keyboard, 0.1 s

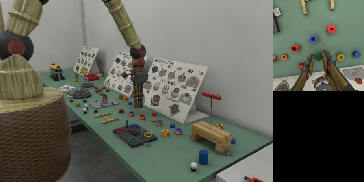R 9 393 1118, 1 100 0, -43 0 90, 24. Base. Camera 449, 0 28 96, 100 1 0

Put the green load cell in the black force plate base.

> a3 r10 s19 q1 x23
